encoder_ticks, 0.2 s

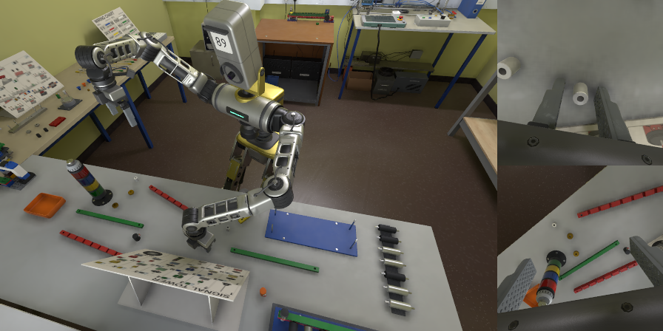R joints 149 33 -129 75 -45 103 -150, 442 -246 1184, 0 0 -100, 0 100 0, 110. L joints 86 26 -102 72 -89 75 -130, 532 150 795, 0 0 -100, -8 100 0, 35. Torso joints 347. Base. Camera 698 536 1665, -51 -43 -74, -61 79 -4
3742,2424,578,2899,1531,3218,339,110,3024,2349,886,2869,1031,2907,574,35,347,0,0,2048

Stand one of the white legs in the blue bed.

3742,2424,578,2899,1531,3218,339,110,3025,2349,886,2870,1031,2908,574,0,347,0,0,2048
